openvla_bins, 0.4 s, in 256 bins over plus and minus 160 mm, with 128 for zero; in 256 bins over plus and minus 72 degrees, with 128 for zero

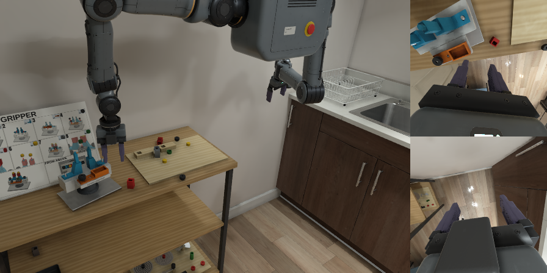R 397 -228 1775, -1 69 72, 83 -40 39, 94. L -326 76 1129, -4 89 46, 97 -7 22, 46. Base. Camera 775, 4 -88 -47

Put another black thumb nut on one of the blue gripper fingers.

128 128 128 128 128 128 255 191 131 164 129 119 124 124 128 128 128
